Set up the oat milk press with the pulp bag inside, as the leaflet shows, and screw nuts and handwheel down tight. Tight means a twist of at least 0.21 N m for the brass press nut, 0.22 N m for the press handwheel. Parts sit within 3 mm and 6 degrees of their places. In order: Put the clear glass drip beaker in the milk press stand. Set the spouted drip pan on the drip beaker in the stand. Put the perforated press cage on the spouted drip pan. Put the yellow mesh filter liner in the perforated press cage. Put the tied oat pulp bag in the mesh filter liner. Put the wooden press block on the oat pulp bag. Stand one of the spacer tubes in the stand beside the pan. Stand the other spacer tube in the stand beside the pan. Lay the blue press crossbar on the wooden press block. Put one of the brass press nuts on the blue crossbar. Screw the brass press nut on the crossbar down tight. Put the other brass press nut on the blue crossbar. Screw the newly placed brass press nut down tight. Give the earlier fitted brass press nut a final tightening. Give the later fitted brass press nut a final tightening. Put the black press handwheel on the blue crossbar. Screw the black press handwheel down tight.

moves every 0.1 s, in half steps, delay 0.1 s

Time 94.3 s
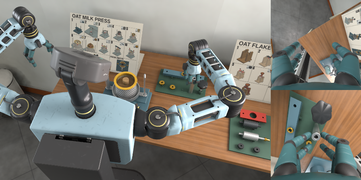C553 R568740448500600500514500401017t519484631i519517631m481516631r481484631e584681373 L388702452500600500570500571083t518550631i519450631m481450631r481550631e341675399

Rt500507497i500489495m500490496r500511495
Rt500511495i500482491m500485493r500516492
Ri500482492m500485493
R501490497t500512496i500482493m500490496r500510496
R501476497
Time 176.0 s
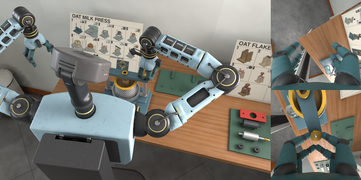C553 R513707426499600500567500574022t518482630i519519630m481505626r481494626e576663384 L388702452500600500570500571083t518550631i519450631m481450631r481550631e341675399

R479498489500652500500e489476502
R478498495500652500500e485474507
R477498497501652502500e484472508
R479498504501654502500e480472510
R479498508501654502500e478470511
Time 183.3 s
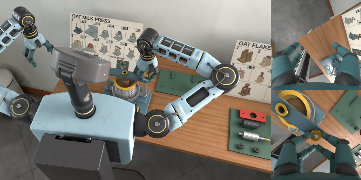C553 R510707424499600501598501519022t519482630i519519630m481506626r481495626e575660384 L388702452500600500570500571083t518550631i519450631m481450631r481550631e341675399

R477498505500654500500
R479498508501654502500
R482498513502652499500
R486498516502652499500e477470509
R491498520500652500500e478468506
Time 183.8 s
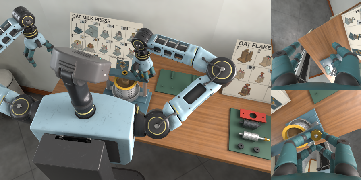C553 R506707426500600501562501421022t519482630i519520631m481506626r481495626e571655386 L388702453500600500570500571083t518550631i519450631m481450631r481550631e341675399

R495498519500654500500e479468504
R501498521500654500500e482472501
R505498520502654499500e483474499
R510498517502652499500e485476495
R514498515502652499500e488478491
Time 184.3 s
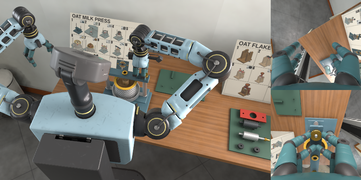C553 R505707431501600500459501409022t519482630i519520631m481506626r481495626e567649386 L388702453500600500570500571083t518550631i519450631m481450631r481550631e341675399

R519498512500652500500e492478486
R521498508500654500500
R523498503500654500500
R522498498500646500500
R517498497500604500500
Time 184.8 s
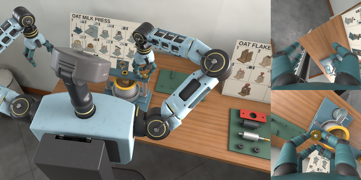C553 R509708433501600499400500494022t519482630i519520631m481506626r481495626e566645383 L388702453500600500570500571083t518550631i519450631m481450631r481550631e341675399

R508498498500558500500
R503498498
hold
hold
hold
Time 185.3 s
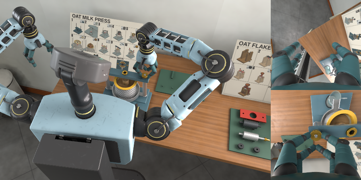C553 R511708433500600499404500530022t519482630i519519631m481506626r481495626e566644381 L388702452500600500570500571083t518550631i519450631m481450631r481550631e341675399

Rt500512495i500479491m500491495r500509495
R499498498500490500500t500504499i500494498m500497499r500503499
R493498500500450500500t500499500i500501500m500501500r500499500e496502509
R486498499500404500500t500497500i500503500m500503500r500497500
R479500496500368500500t500495500i500505500m500507501r500493501
R479500492500354500500t500493500i500507500m500513503r500486503
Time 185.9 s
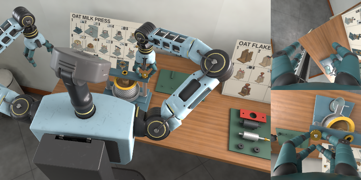C553 R509707433501600499401501488029t519478631i519523631m481509627r481491627e566645384 L388702452500600500570500571083t518550631i519450631m481450631r481550631e341675399

R480500486500348500500t500493500i500505500m500514503r500486503e504520518
R483500484500348500500t500498500i500501500m500512503r500488503e506518513
R486500481500346500500m500508502r500492502e508518509
R491500477500346500500e511524507
R494498475501346502500m500503501e516528504
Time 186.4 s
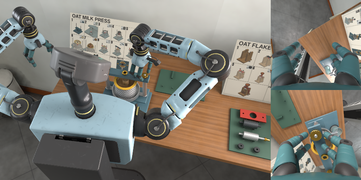C553 R505708430502600500465501406037t519473631i519527631m481524631r481476631e567649387 L388702452500600500570500571083t518550631i519450631m481450631r481550631e341675399

R501498474501348502500e519528500
R506500475500348500500r500499500e520528497
R510500478500348500500e520528495
R514500480500346500500e521530492
R517500482500346500500e523530491
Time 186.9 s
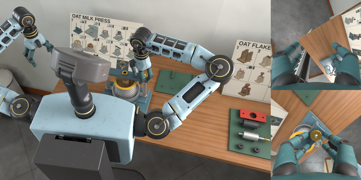C553 R506707426500600502567501425037t519473631i519526631m481526631r481474631e571655386 L388702452500600500570500571083t518550631i519450631m481450631r481550631e341675399

R521500485500346500500e523530488
R522500489500348500500e520528490
R523500495500348500500
R523500500500346500500
R523498507500346500500
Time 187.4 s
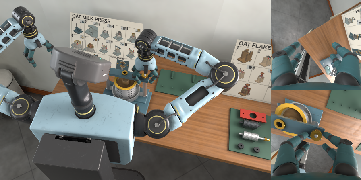C553 R510708425499600501597501525037t519473631i519526631m481526631r481474631e575661384 L388702452500600500570500571083t518550631i519450631m481450631r481550631e341675399

R521498511500346500500e507520500
R517498513500348500500e503516505
R512500516500346500500e499512510
R509500518500346500500e496514516
R504500521502346499500e494514520
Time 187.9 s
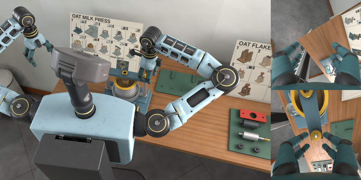C553 R513707428498600499522501597037t519473631i519526631m481526631r481474631e576665385 L388702452500600500570500571083t518550631i519450631m481450631r481550631e341675399

R499500522502348499500e490510522
R495500519500354500500e488508523
R496500512500396500500
R496500505500442500500
hold
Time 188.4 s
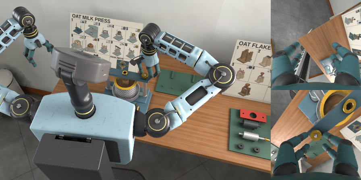C553 R513708432500600498439501579037t519473631i519526631m481526631r481474631e574667389 L388702453500600500570500571083t518550631i519450631m481450631r481550631e341675399

hold
R501498497
hold
Rt500511500i500488500m500488500r500512500
hold
Rt500508500i500492500m500493500r500507500
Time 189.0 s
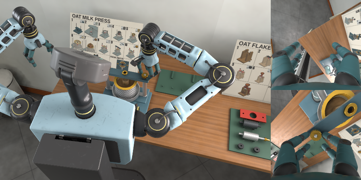C553 R513707432500600499438501578025t519480631i519521632m481518631r481481631e574667389 L388702453500600500570500571083t518550631i519450631m481450631r481550631e341675399

R501500497500502500500t500503498i500493497m500494497r500505497
R503500493500528500500t500510495i500481492m500486493r500514493
R506500487500572500500t500517492i500472486m500477487r500523488
R506498480500614500500m500481490r500519490
R506498475500640500500t500519493i500471487m500486493r500514493e510488478
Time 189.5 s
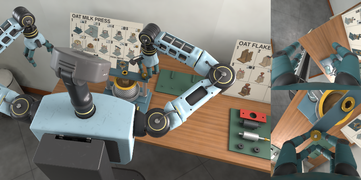C553 R513708430499600499465501594022t519481630i519519631m481505626r481494626e575667387 L388702453500600500570500571083t518550631i519450631m481450631r481550631e341675399

R501498474500650500500
R496498474500652500500t500518493
R490498476500654500500i500471486
R488498480500654500500e498482492
R482498483500654500500e495478496
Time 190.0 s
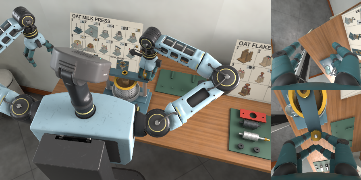C553 R513708426499600500566500575022t519482630i519519631m481505626r481494626e576664384 L388702452500600500570500571083t518550631i519450631m481450631r481550631e341675399

R480498486501654502500e490474499
R479498492501652502500e488474503
R477498497501652502500e485474507
R478498502500654500500e481472511
R478498506500654500500e480472512
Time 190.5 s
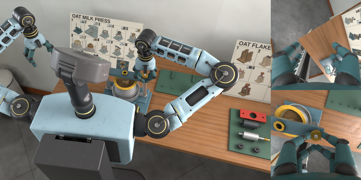C553 R508708425500600502597501477022t518482630i519519631m481505626r481494626e574659385 L388702452500600500570500571083t518550631i519450631m481450631r481550631e341675399

R481498511500654500500e478468511
R483498515501654502500e477470509
R487498517501654502500e479472508
R493498519501654502500e480472505
R498498520500652500500
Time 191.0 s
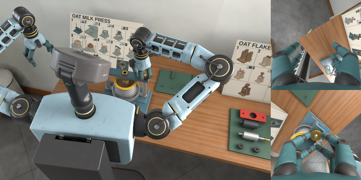C553 R505708428501600501524501403022t518482630i519519631m481505626r481494626e569653386 L388702452500600500570500571083t518550631i519450631m481450631r481550631e341675399

R504498521502652499500
R508498521502652499500
R513498518502654499500e487476494
R517498516500654500500e488474488
R521498511500654500500e491474485
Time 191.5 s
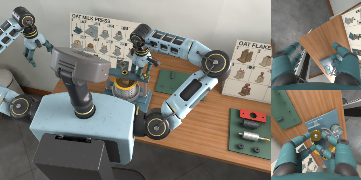C553 R507708432501600500425501434022t518482630i519519631m481505626r481494626e567648386 L388702452500600500570500571083t518550631i519450631m481450631r481550631e341675399

R522498505500652500500e494478483
R524498502500652500500e496480479
R520498497500628500500
R512498497500582500500
hold
